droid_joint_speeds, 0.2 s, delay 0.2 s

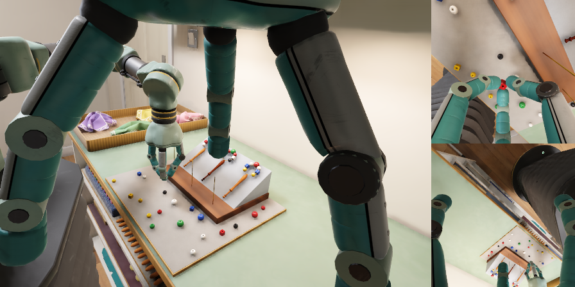R joints 121 42 -78 122 -99 129 96, 330 -171 361, 0 0 -100, -57 82 0, 142, tips 0 -82 147, 71 41 147, -71 41 147. L joints 98 67 -107 130 -123 96 49, 363 313 91, 0 0 -100, 96 27 0, 9, tips 0 13 146, 10 -6 146, -10 -6 146. Torso joints 328. Base. Camera 299 -282 448, 29 87 -41, 95 -29 7

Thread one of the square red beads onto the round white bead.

[0.00, 0.00, 0.00, 0.00, 0.00, 0.00, 0.00, 0.00, 0.000, 0.000, 0.000, 0.000, 0.000, 0.000, 0.000, 0.000, 0.000, 0.30, 0.12, -0.08, -0.29, 0.06, 0.26, -1.20, 1.00, 0.000, 0.005, 0.003, 0.010, -0.007, 0.006, -0.007, -0.003, 0.006, 0.000, 0.000, 0.000, 0.00]
